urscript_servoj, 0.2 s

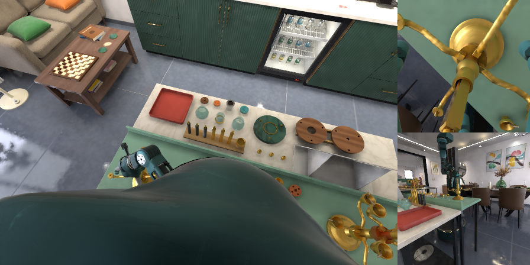R joints -57 -2 103 40 -69 127, 197 347 938, -9 17 -98, 28 -94 -19, 148, tips 0 -83 153, 71 41 153, -72 42 153. Torso joints 843. Base. Camera 91 18 1718, 44 13 -89, 28 -96 0
servoj([-0.9932, -0.0343, 1.7983, 0.7065, -1.2095, 2.2221])
rq_move(0)
set_thumb([0.000, -0.083, 0.153])
set_index([0.071, 0.041, 0.153])
set_middle([-0.072, 0.042, 0.153])
set_torso([0.843])
set_base([0.000, 0.000, 0.0000])

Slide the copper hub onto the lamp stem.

rq_move(1)
set_thumb([0.000, -0.084, 0.153])
set_index([0.073, 0.042, 0.153])
set_middle([-0.073, 0.042, 0.153])
set_base([0.000, 0.000, 0.0003])
